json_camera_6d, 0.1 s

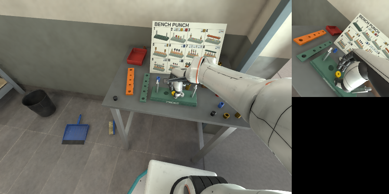R 154 -28 725, 0 63 78, -7 -78 63, 33, tips 22 40 176, 33 95 177, 9 95 177, -14 57 92, -30 56 83. Base. Camera 597, 0 -63 -78
{"arm": {"position": [0.154, -0.028, 0.725], "rotation": [-0.997, 0.055, -0.044, -0.071, -0.776, 0.626], "gripper": 0.033, "thumb": [0.022, 0.040, 0.176], "index": [0.033, 0.095, 0.177], "middle": [0.009, 0.095, 0.177], "ring": [-0.014, 0.057, 0.092], "little": [-0.030, 0.056, 0.083]}, "base": [0.000, 0.000, 0.000]}

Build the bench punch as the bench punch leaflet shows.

{"arm": {"position": [0.154, -0.031, 0.720], "rotation": [-0.998, 0.049, -0.039, -0.062, -0.776, 0.627], "gripper": 0.039, "thumb": [0.021, 0.036, 0.176], "index": [0.033, 0.096, 0.178], "middle": [0.009, 0.096, 0.178], "ring": [-0.014, 0.057, 0.094], "little": [-0.030, 0.055, 0.085]}, "base": [0.000, 0.000, 0.000]}
